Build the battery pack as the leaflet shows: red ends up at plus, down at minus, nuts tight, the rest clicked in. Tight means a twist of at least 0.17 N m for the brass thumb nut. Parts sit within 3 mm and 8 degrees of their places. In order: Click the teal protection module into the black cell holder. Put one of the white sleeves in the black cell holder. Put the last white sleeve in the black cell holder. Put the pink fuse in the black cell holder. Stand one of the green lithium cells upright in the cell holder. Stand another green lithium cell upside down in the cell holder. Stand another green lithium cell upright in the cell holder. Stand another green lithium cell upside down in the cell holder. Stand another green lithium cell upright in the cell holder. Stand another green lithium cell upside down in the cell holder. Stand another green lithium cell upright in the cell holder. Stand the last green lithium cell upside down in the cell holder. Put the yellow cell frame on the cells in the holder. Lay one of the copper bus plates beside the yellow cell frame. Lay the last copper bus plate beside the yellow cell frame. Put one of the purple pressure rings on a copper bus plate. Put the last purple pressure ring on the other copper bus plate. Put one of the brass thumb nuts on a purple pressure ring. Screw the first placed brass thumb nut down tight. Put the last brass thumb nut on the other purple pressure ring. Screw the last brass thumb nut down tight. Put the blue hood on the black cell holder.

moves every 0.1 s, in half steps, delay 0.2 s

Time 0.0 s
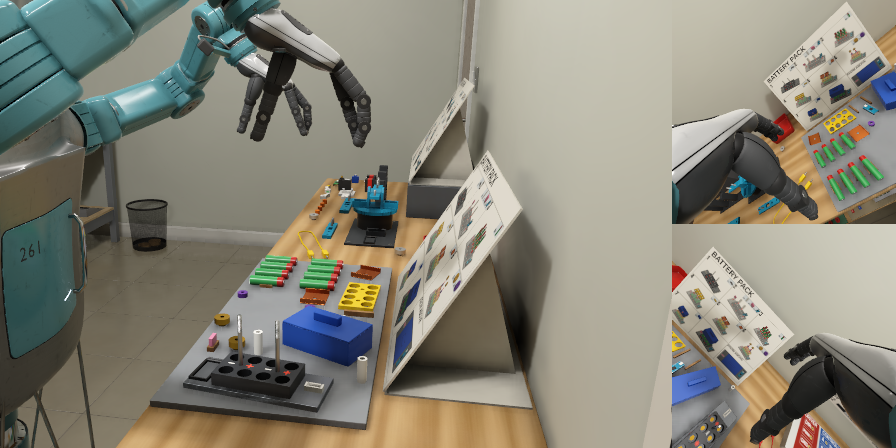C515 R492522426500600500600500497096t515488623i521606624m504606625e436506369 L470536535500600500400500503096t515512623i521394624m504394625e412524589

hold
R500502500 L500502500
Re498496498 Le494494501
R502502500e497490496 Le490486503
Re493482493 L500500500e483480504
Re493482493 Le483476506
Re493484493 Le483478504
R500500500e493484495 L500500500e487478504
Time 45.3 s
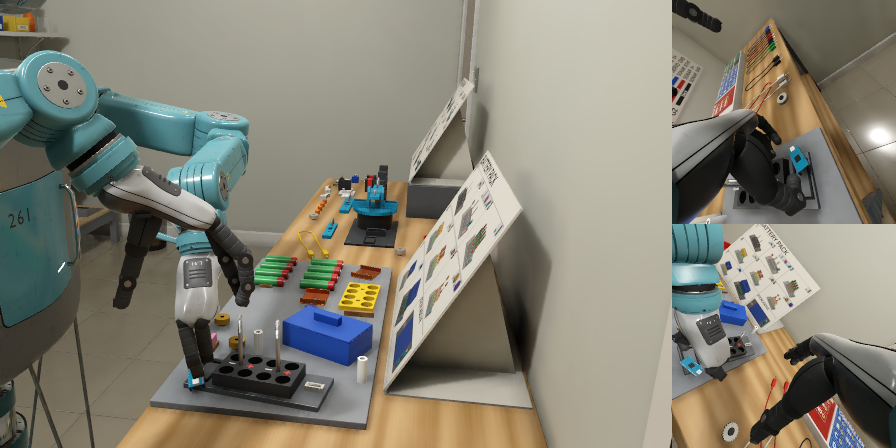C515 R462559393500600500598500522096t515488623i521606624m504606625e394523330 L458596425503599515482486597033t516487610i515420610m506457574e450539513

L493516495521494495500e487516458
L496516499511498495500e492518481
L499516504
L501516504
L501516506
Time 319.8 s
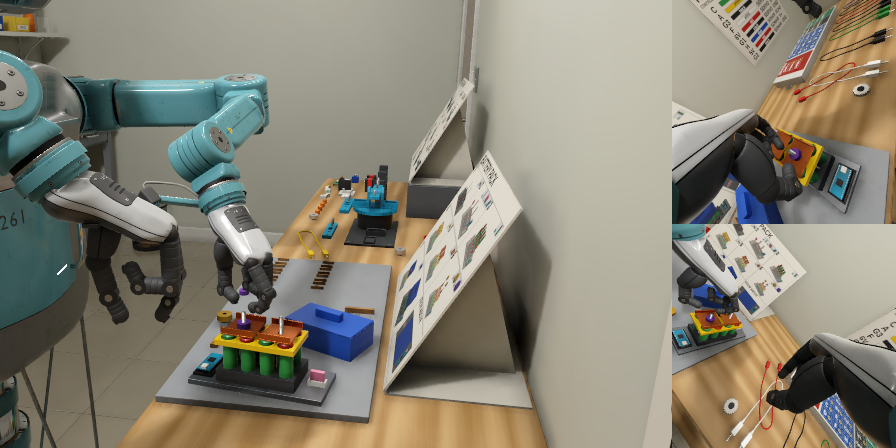C515 R455559382500600500600500510012t515528625i515566625m506544574e380521328 L471582435500600500428500569014t517474606i517433608m506457569e458522525

L487518598500540500500
L489520598500540502500
L489524598502540502500
L489528596502540502500
L489530596502538502500
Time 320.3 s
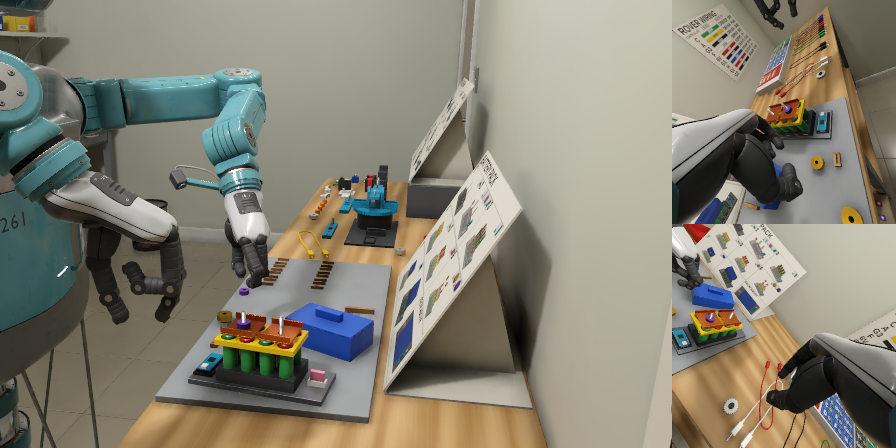C515 R455559382500600500599500510012t515528625i515566625m506544574e380521328 L469583458501600499453501588014t517474606i517432608m506457574e451522554

L489530598500538500500e447510567
L489530598500540500500e447516559
L489530596502540500500
L489532594502540500500
L491530586502536500500
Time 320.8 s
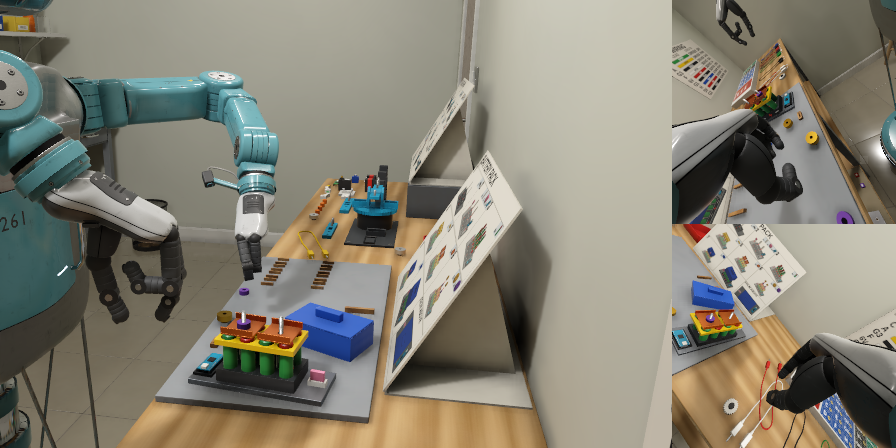C515 R455559383500600500599500510012t515528625i515566625m506544574e380521328 L465591486500600499489501599014t517474606i517432608m506457574e437525574

L493518554500522500500
L498506520
L500502502502502500500
hold
hold
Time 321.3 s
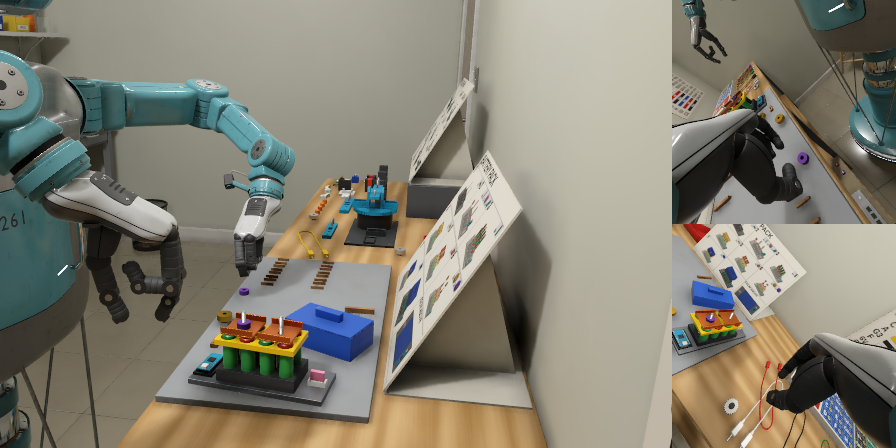C515 R455559383500600500600500510012t515528625i515566625m506544574e380521328 L463597503501600499513501599014t517474606i517432608m506457574e428530581

hold
hold
L492522496
L486542494
L486544496500500502500
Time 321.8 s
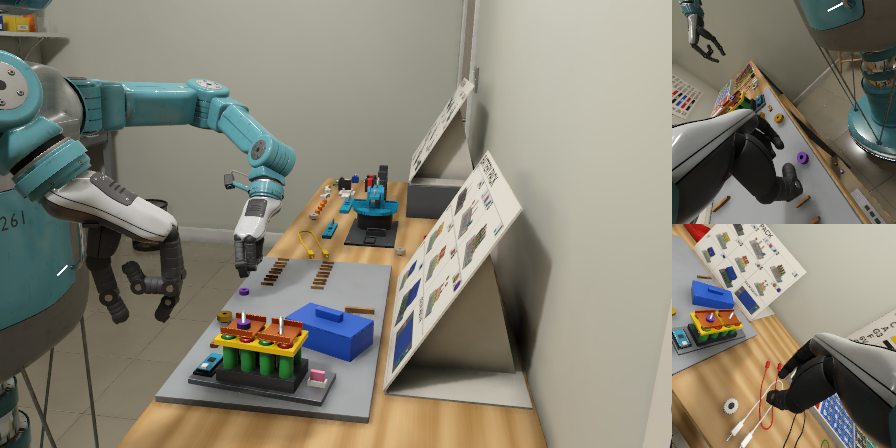C515 R455559383500600500600500510012t515528625i515566625m506544574e380521328 L463597503501600500513500599014t517474606i517432608m506457574e429530581

L494534498
L498526498
L498518500e504502496
L500510500e502494500
hold
